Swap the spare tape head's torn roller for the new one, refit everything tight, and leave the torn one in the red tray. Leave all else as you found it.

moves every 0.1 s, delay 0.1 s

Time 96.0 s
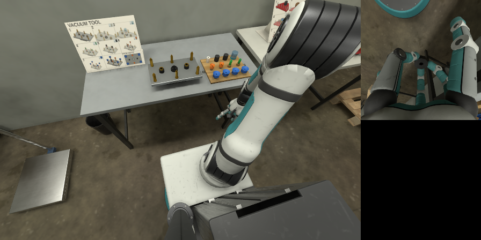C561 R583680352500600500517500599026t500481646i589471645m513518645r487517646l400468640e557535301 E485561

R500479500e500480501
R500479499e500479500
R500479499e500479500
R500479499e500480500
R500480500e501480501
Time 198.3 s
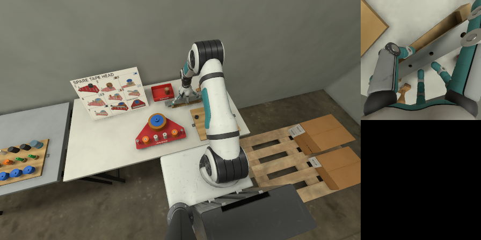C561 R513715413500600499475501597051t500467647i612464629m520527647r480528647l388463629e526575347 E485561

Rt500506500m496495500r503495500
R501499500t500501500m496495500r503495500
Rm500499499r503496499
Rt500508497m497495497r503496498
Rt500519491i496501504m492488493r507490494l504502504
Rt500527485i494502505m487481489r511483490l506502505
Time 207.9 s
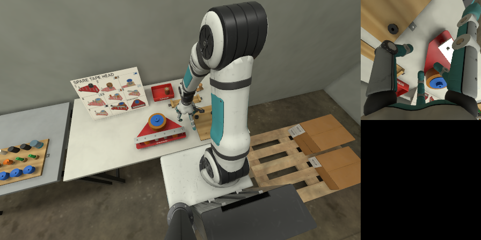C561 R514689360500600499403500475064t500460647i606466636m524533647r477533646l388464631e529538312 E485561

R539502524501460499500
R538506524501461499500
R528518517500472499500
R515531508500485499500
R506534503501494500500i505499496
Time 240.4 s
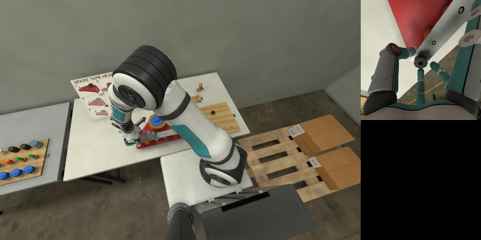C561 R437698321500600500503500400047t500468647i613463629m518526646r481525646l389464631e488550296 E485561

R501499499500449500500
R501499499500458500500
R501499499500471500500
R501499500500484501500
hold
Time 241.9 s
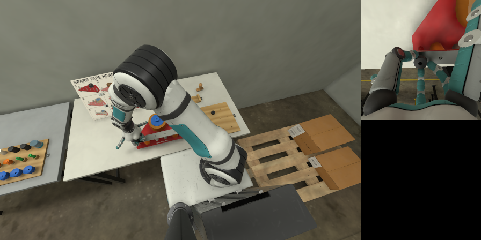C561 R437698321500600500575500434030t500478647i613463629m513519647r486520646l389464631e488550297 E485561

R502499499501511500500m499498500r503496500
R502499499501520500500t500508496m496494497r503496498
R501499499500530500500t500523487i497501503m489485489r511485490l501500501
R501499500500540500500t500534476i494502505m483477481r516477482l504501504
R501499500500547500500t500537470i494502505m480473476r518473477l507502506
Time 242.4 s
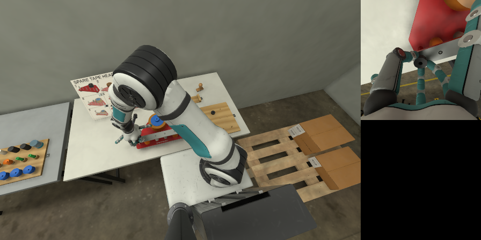C561 R437698321500600500544500410025t500479647i612464630m512516646r488518646l390464631e488550296 E485561

R501498499500550500500t500536472i494502505m481473477l507503506
R501498499500551500500i494502505r517473478l506502505
R501498499500552500500t500535473i494502505l505502504
R501498499501552500500i494502504
R501498500501551500500
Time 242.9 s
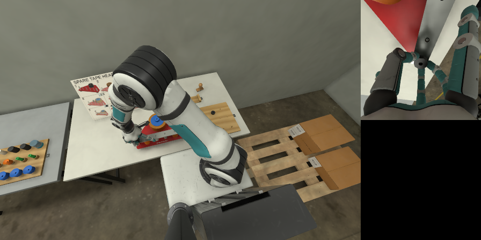C561 R437698321501600500453500412024t500481646i602467638m511517646r489518646l398467639e488550296 E485561

R501498500500551500500i497501502r516472478l502501501
R501498500500551500500i495502503
R502498500500551500500
R502498500500552500500i496501502l503501502
R502498500500554500500i497501502l505501503
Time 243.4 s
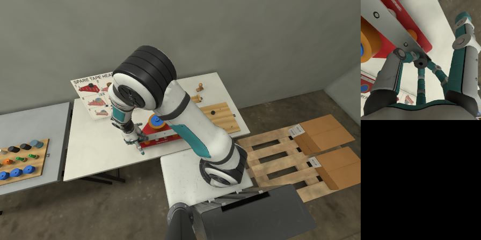C561 R437698321501600500401501489024t500481646i595469642m512517646r489518646l401468640e488550297 E485561

R502498500501554500500i497501502
R502498500500554500500
R502498500500553500500i499500500
R502498500500552500500
R502498500500552500500r515471477l501501500
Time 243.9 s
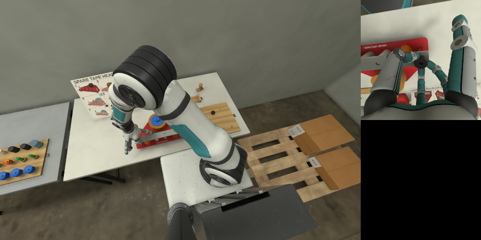C561 R437698321500600500438500578024t500481646i592470644m512516646r489518646l406469643e488550297 E485561

R502498500500552500500i498500501
R502498500500551500500
R503497500500551500500i497501501l503501501
R503497500500551500500l504501502
R503498500500551500500
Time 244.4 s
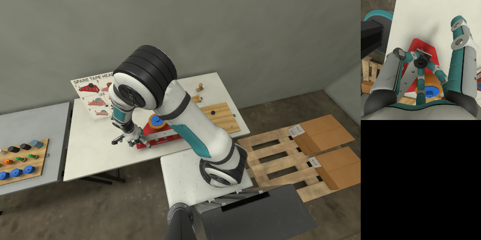C561 R437698321500600500529500596024t500480646i590471645m511516646r488517646l408470644e488550297 E485561

R503497499500552500500
R503497499500552500500
R503498499500551500500
R503497499500551500500
R502497499500550500500
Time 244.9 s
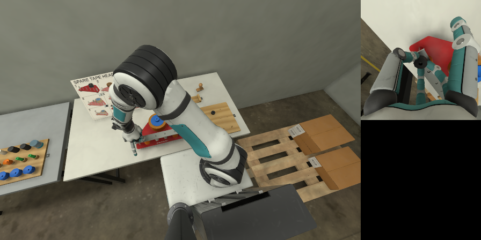C561 R437698321499600500598501520024t500480646i589471645m511516646r488517646l411471645e488550297 E485561

R502497499500539500500m483472477
R502497499500526500500
R502497499500514500500
hold
hold
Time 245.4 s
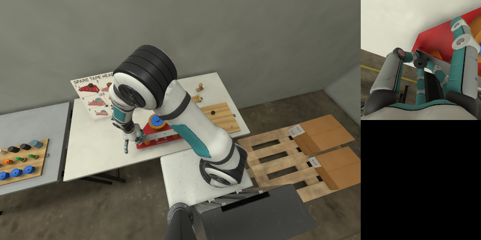C561 R437698321499600500597501477024t500480646i589471645m511516646r488517646l411471645e488550296 E485561

R502497499500499500500t500529480m486477483r514477483
R502497499500498500500t500512494m494490495r505490495
R502497499500498500500t500499500m500500501r500500501
R502497499500498500500m500501500r500501500
R501498499500496500500t500500499m501501499r500501499
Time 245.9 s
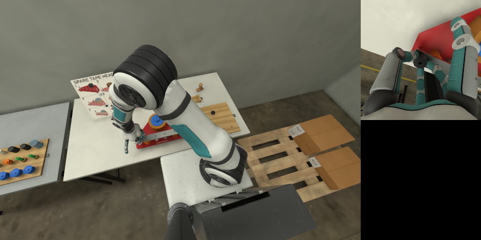C561 R437698321500600500598500479027t500478647i589471645m511517647r487517647l411471645e488550296 E485561

R501499499500492500500t500501499r500501499
R501500499500482500500t500499499m502502499r499502499
R501499499500471500500t500495499i507498497m505506500r496505500l493498496
R501499499500461500500t500491499i513496493m508509500r495507500l487496492
R501499499500454500500t500492500i513496492m505506501l482494488
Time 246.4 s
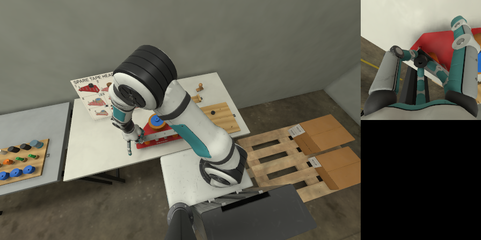C561 R437698321500600500599500513035t500474646i592470644m514521646r485521646l408470644e488550297 E485561

R502499499500451500500t500496501i513496491r498503501l485495490
R502499499500450500500i512496491l488496491
R501499500500450500500i509497493
R501499500499450500500i506498495l496499497
R501499499499451500500
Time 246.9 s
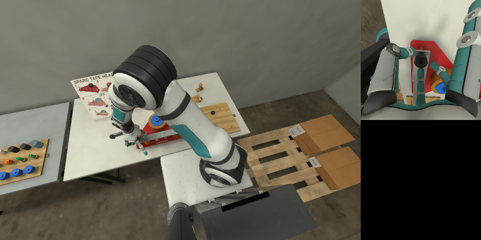C561 R437698321500600500549500587047t500468647i611464631m518526647r482525647l389464631e488550297 E485561

R501499499500451501500i502499498
R501499499500450501500
R502499500500450500500l499499499
R502499500500450500500
R501499499500450500500
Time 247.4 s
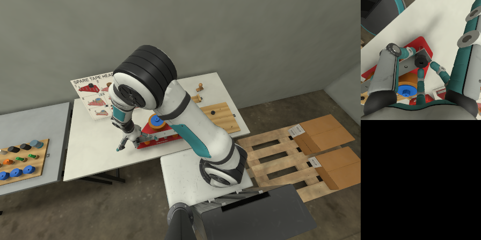C561 R437698321500600499458501591047t500468647i613463629m518526647r482525647l388464630e488550297 E485561

R501499499500451500500
R501499499500451500500
R501499500500450500500
R501499499500450500500
R502499499500451500500
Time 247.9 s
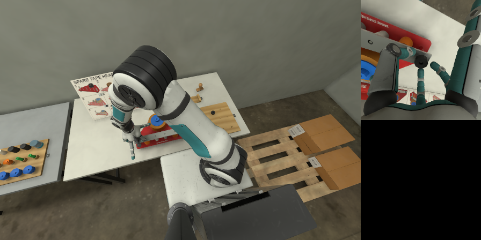C561 R437698321501600500402501520047t500468647i613463629m518526647r482525647l387463629e488550297 E485561

R502499499500453500500
R501499500500463500500
R501499499500475500500
R501499499500487500500
hold
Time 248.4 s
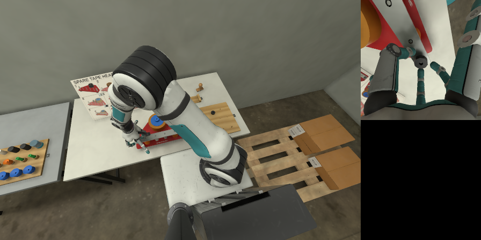C561 R437698321501600500411501454047t500468647i613463629m518526647r482525647l387463629e488550296 E485561

hold
R502499500500501501500t500502500m499498500r501498500
R502499500500502501500t500505500m497496500r503496500
R501499499500502500500t500505500m497496500
R501499499500502500500t500505500m497495500r503496500
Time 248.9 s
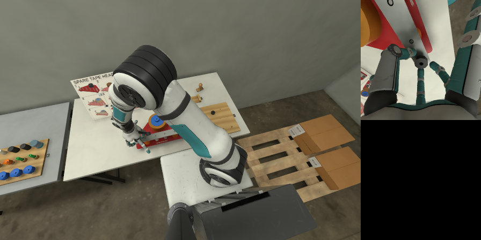C561 R437698321500600500411500454041t500471647i613463629m517524647r483523647l387463629e488550297 E485561

R501499499500502500500t500505500m497495500r503496500
R501499499500502500500t500505500m497495500r503496500
R501499499500502500500t500505500m497495500r504496500
R501499500500504500500t500505500m496495500r504495500
R502499500501507500500t500501499m498498499r501498499
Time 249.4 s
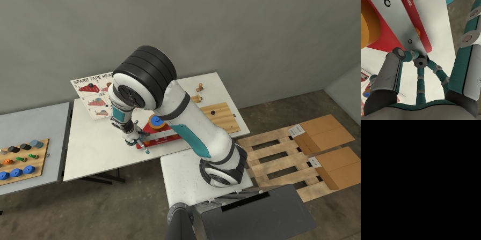C561 R437698321501600500409500457029t500478647i613463629m514518648r487518647l387463629e488550297 E485561

R502499499501510500500t500515491i498501502m490488492r508488492l502501502
R502499499500519500500t500528481i496502504m483478482r515478483l504502504
R502499500500530500500t500535472i493503506m479472475r520471475l507503506
R501499500500541500500i493502506m479473476l507502506
R501498500500548500500t500533474i494502505r518471476l506502505
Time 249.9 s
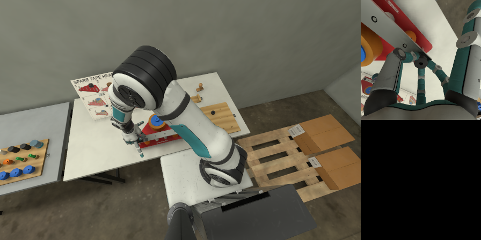C561 R437698321501600500400501494024t500481645i608465634m513516646r489518646l392465634e488550296 E485561

R501498500500552500500i494502505l506502505
R501498500500553500500i494502505l506502505
R502498500500552500500
R502498500500552500500
R502498500500553500500
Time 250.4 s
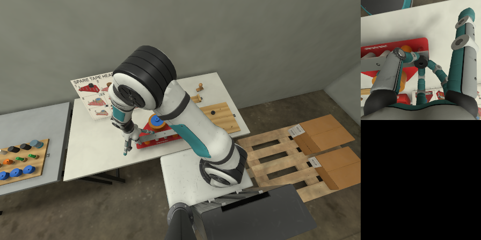C561 R437698321500600499439501579024t500481645i600468640m513516646r489518646l400468640e488550297 E485561

R502498500500553500500
R502498500500552500500
R502498500500552500500m478474476r516470477
R502498500500552500500
R502498500500552500500
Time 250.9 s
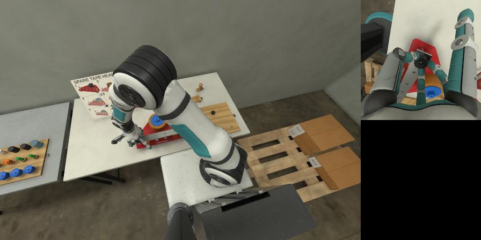C561 R437698321500600499533501594024t500481645i600468640m513516646r489518646l400468640e488550297 E485561

R503497500500553500500
R503497499500553500500
R503498499500547500500
R503497499500534499500
R503497499500521499500
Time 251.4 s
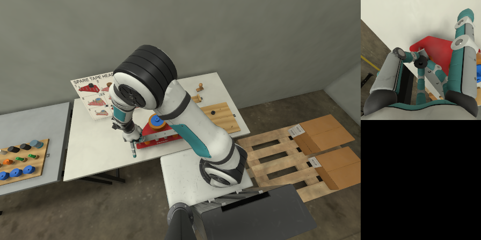C561 R437698321499600500595501531024t500480645i600468640m513516646r489517646l400468640e488550297 E485561

R502498499500510500500
hold
Rt501533475m476476476r514470477
hold
R502497499500503500500
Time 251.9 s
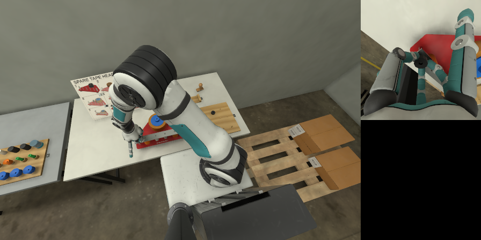C561 R437698321499600500598501518024t500481645i600468640m513515646r490518646l400468640e488550297 E485561

R502497499500510500500
R502497499500516500500
R502497499500517500500
R502497499500514500500
Rt501533475r513469477
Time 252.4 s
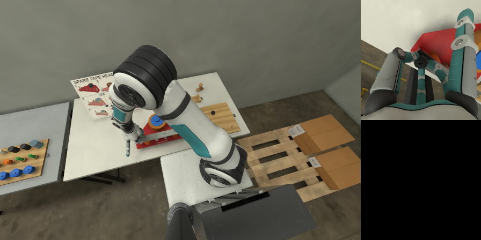C561 R437698321499600500600501496024t500480645i600468640m514515646r490518646l400468640e488550297 E485561

hold
R502497499501501500500
hold
hold
R502497500500501500500t501522486m484484487r508479487
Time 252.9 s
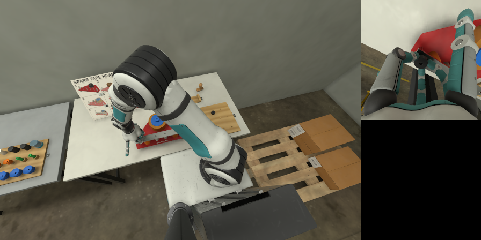C561 R437698321499600500600501492024t500480645i600468640m514515646r490518646l400468640e488550296 E485561

Rt500504498m497497498r501496498
R502497499500502500500t500499500m500501500r500501500
Rm500501500
Rm500501500r499500500
Rt500501499m500501500r499500500
Rt500498499m502503500r497503500
Rt500492500i506498496m503507500r493507500l494498496
